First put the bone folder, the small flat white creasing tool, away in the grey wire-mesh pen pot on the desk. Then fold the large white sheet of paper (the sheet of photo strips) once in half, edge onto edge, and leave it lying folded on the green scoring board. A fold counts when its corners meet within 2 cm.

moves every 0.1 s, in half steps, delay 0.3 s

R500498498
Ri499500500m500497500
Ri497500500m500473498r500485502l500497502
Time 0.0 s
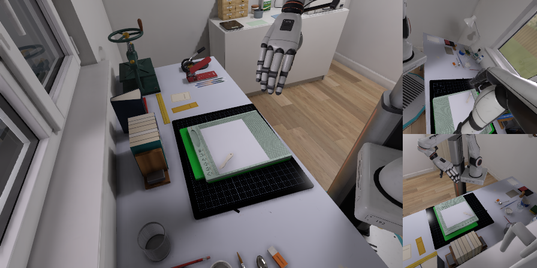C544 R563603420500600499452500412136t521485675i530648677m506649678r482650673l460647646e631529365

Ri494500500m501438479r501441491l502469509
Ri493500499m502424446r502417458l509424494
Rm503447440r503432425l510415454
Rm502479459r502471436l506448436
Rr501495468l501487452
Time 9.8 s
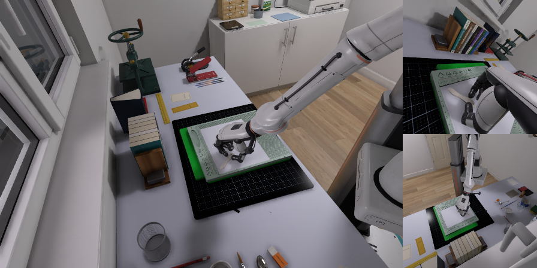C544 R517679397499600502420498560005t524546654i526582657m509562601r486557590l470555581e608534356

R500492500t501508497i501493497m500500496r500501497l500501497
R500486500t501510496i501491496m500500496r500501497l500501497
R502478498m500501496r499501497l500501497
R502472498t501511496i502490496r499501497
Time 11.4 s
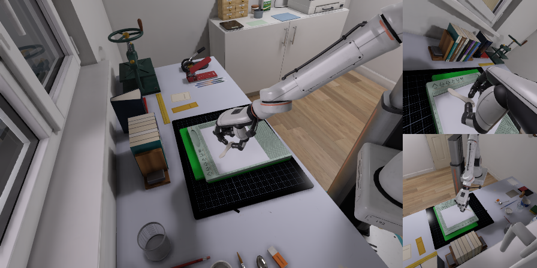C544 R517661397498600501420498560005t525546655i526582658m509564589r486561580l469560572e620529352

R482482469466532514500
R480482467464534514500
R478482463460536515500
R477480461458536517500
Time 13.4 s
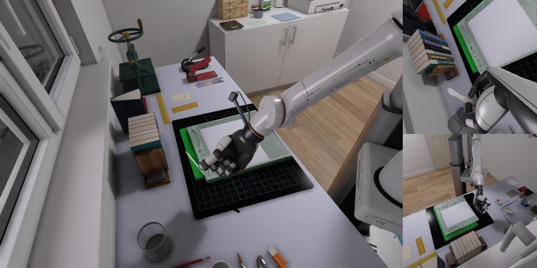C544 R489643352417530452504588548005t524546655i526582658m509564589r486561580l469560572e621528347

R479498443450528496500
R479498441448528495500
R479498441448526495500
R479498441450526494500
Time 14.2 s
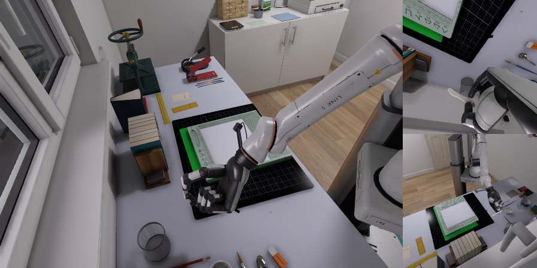C544 R477640328402509485514592465005t524546655i526582658m509564589r486561580l469560572e612531342

R470496452447524491500
R465496457446524493500
R464498465448522493500
R461498475449522491500
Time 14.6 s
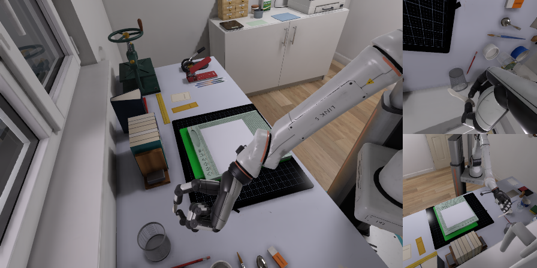C544 R472640319401512499510574434005t524546655i526582658m509564589r486561580l469560572e608533340

R458498485448524493500
R455498492448524493500
R454500500450524494500
R459500505458522495500
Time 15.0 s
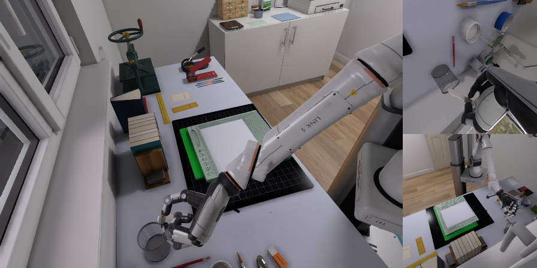C544 R464640312403521512498542409005t524546655i526582658m509564589r486561580l469560572e601536338

R469500504468516496500
R484498502482508500500
R496498501494502501500
hold
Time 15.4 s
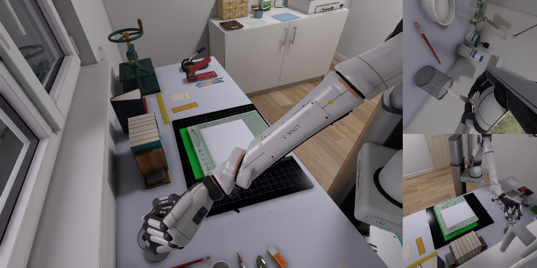C544 R453641312408533521480506402005t524546655i526582658m509564589r486561580l469560572e592542337

hold
hold
hold
hold
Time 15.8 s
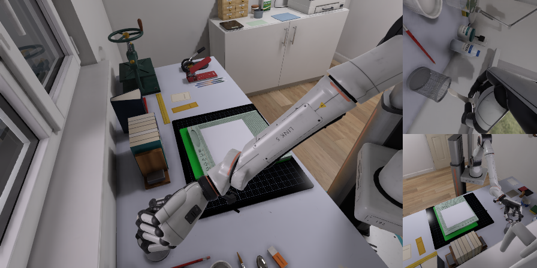C544 R452641312409535521478500403005t524546655i526582658m509564589r486561580l469560572e592543338

R504496501
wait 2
R502498500
hold
R502504500
R502522502
R500540502t502510496i501490494
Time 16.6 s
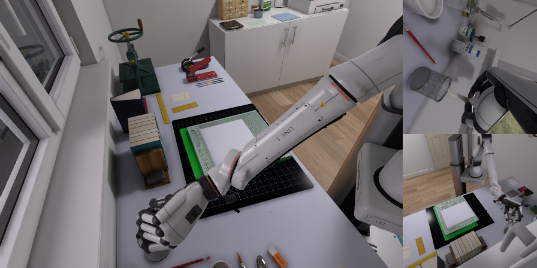C544 R452641312409535521478501403005t524546655i526582658m509564589r486561580l469560572e592543338

R500550502
R502548500
R502544500
R502536500
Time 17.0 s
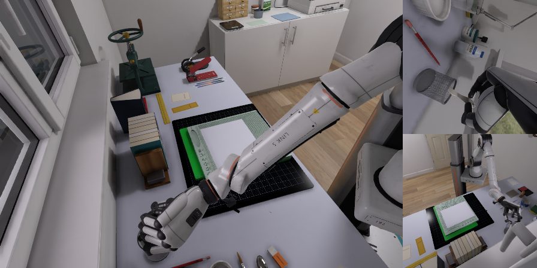C544 R451649313409535521478500403006t525546656i526582657m509564589r486561580l469560572e588546337

R502528500
R502518500
hold
hold
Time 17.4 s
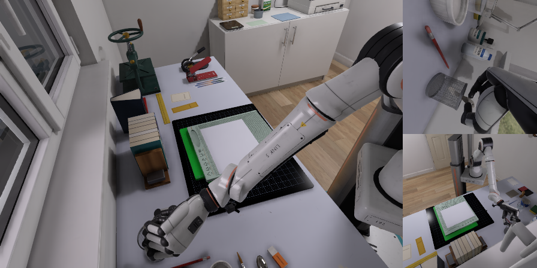C544 R451657313409535521478501403006t526546656i526581657m509564589r486561580l469560572e584550337

hold
hold
R502498500t500507497i501494497
Rt500502499i500498499
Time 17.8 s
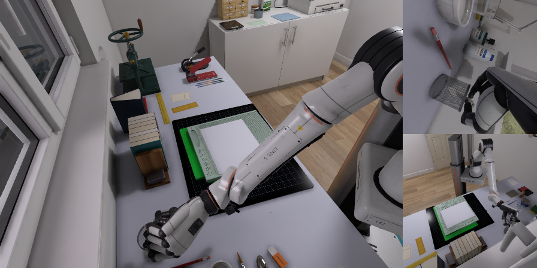C544 R451659313409535521478500403006t526546656i526581657m509564589r486561580l469560572e582551337

Rt500499500i500501500
Rt500498500i500502500
Rt500497500i500503500
Rt500496500i499507500m500499505r500498503l500499502
Rt499499499m500498510r500499505l501497507
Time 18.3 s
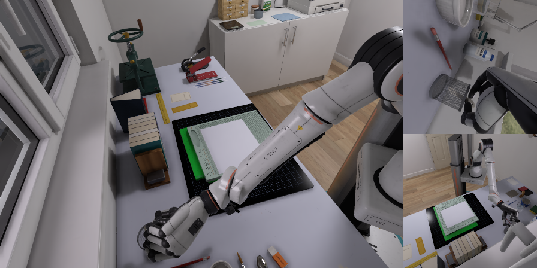C544 R451659313409535521478501403006t526545656i526582657m509564589r486561580l469560572e582551337

Rt499501499m500497511r500496507l501498505
Rm500500509r500498508l501498507
Rm500500506r500499507l501499506
Rt500501500l501499505
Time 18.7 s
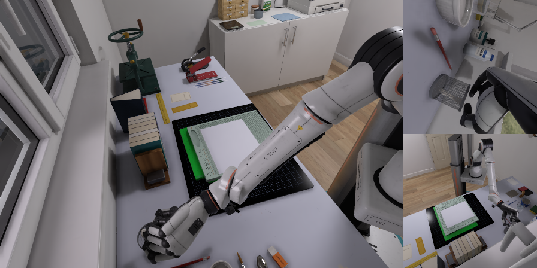C544 R451659313409535521478501403012t525542655i525589657m509562596r486559584l469557577e582551337

Rm500500502r500500503
Rm500501502l500500502
hold
Rr500500501
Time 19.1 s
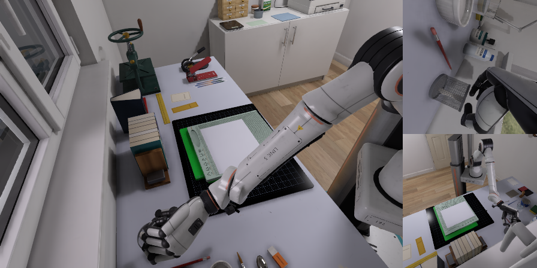C544 R451659313409535521478501403010t525544655i525589657m509561604r486557592l470556584e582551337

R506492499t500496500i500504499
R514476498t499490500i499509499
R527460493t498486505i498514505
R552456488t497489506
R570460491506498503500
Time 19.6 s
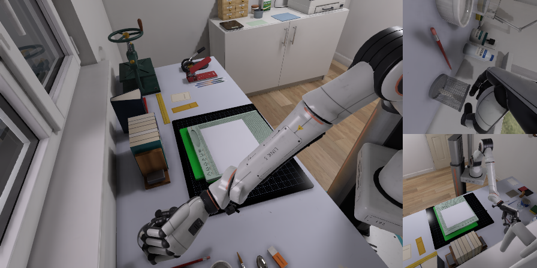C544 R452658313409535521478501403014t525542655i525592656m509562606r486557594l469556585e584550337

R572472507523490507500i499501501
R561484526539482509500
R544496538547478512500
R533502544551476514500t501500500
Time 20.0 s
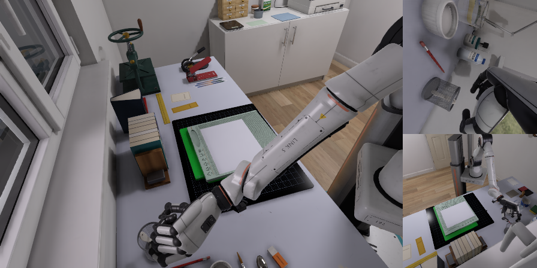C544 R463649311408532521480504402033t522529660i523604662m509562606r486557594l469556585e595541337

R530506548553476515500
R530504548553476515500
R530504550551476514500
R528504552551474514500
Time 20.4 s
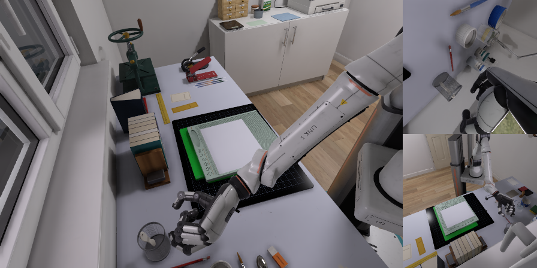C544 R472647317403519514492532406033t522529661i522604662m509562606r486557594l469556585e599538340

R530504552553474515500
R530502552552474517500
R530502552550474516500
R528502552548474516500
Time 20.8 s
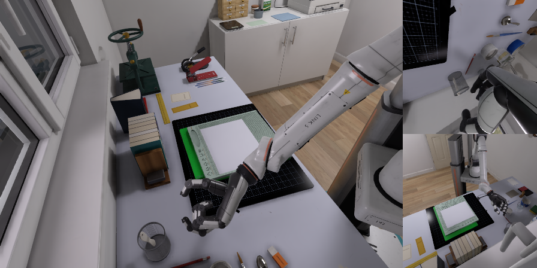C544 R479648328400503496505569428033t523529661i522604662m509562606r486557594l469556585e603535346

R528502552548474518500
R529502554550472518500
R527500554548472518500
R527498556548472520500
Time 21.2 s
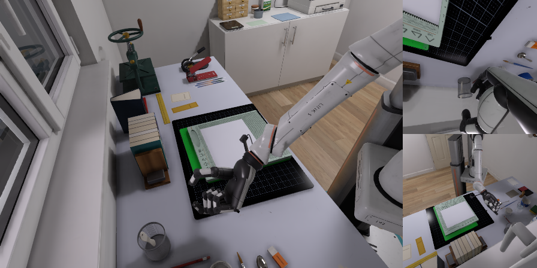C544 R485648338403495475506591459033t523529661i522604662m509562606r486557594l469556585e606534351

R527500554546472520500
R527500554546470520500
R528498552546470520500
R525498554546470522500
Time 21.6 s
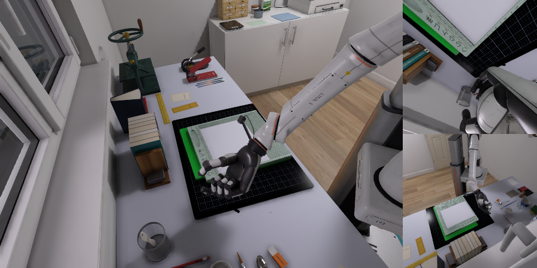C544 R492648349412494452496600495033t523529661i522604662m509562606r486557594l469556585e609534356

R526498552546470522500
R526498550544470522500
R526498550544468522500
R526500550544468522500
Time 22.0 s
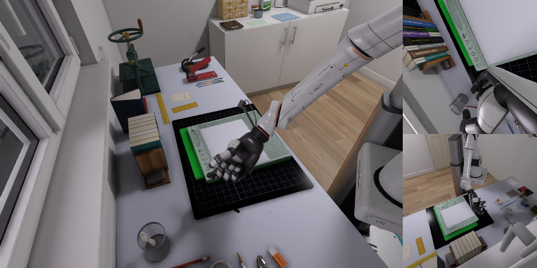C544 R498648359427502432478594526033t523529661i522604662m509562606r486557594l469556585e611534362

R526498548544468522500
R526498546542466521500
R524498545542466521500
R524500545542466521500
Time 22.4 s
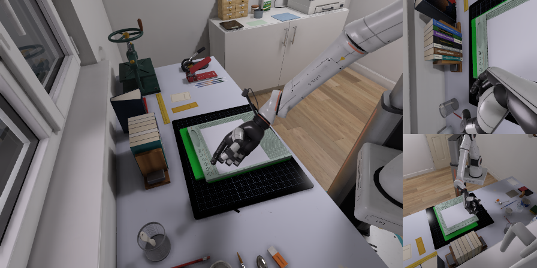C544 R505649369444516419455576546033t523529661i522604662m509562606r486557594l469556585e612535367

R525500541542466521500
R525500541541464523500
R525500541539464523500
R527500542539464523500
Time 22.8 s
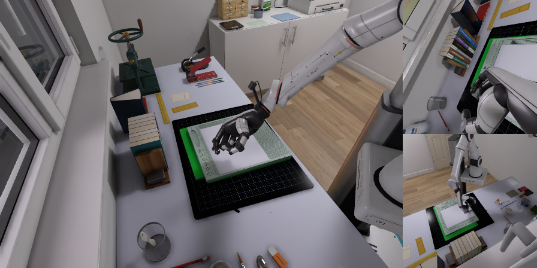C544 R511650380462536415431550552033t523529661i522604662m509562606r486557594l469556585e613536372

R527500538540464521500
R527500538540462521500
R527502538539462523500
R527502538539462525500
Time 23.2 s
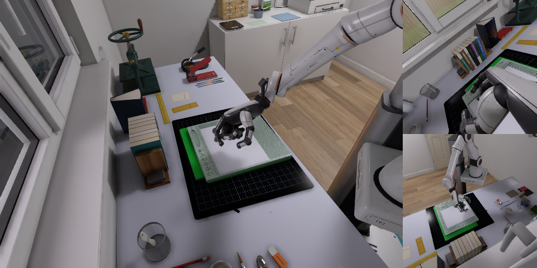C544 R518652389477556421412521541033t523529661i522604662m509562606r486557594l469556585e614538376

R528504536537462523500
R528506536537462523500
R529508538535462523500
R530514536535460523500
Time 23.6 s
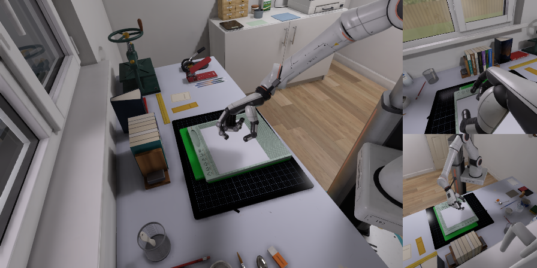C544 R524653399485575435402495517033t523529661i522604662m509562606r486557594l469556585e615539380

R530520534535458525500
R528526532533458524500
R526532532529460524500
R525534527528460522500
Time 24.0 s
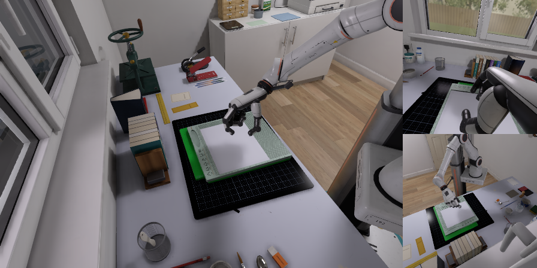C544 R530657408486588455404477484033t523529661i522604662m509562606r486557594l469556585e616541385

R522528521522468517500
R514520514515478512500
R505508505507490505500
R502502500
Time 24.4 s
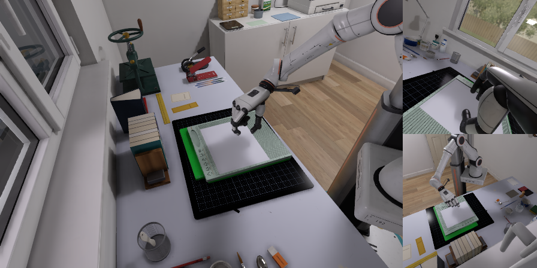C544 R536664416481594471419468451033t523529661i522604662m509562606r486557594l469556585e614546391

R500498498500500500500
hold
hold
hold
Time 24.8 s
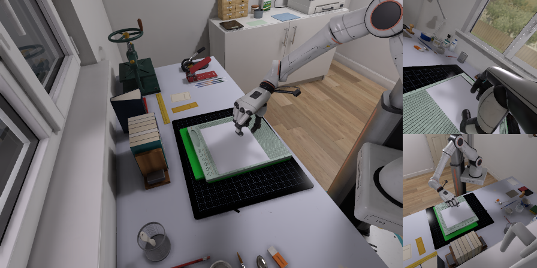C544 R537666417479594474424467444033t523529661i522604662m509562606r486557594l469556585e614547392

hold
R501498494
hold
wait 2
R498516498
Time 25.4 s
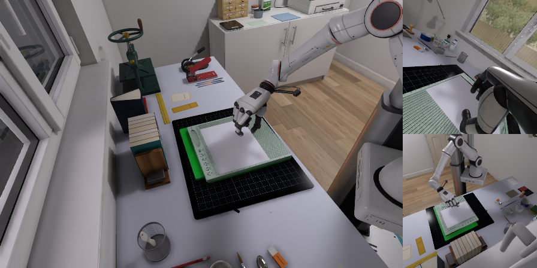C544 R537666417479594473424467444033t523529661i522604662m509562606r486557594l469556585e614547392

R498532500
R498536498
R500528498
R500522498
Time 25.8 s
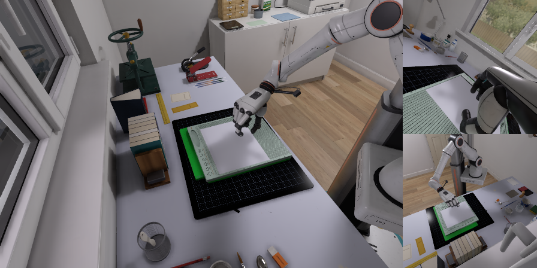C544 R536668417479594473424467444033t523529661i522604662m509562606r486557594l469556585e613549394

R500516498502500500500
R500508498
Rt499499500
hold
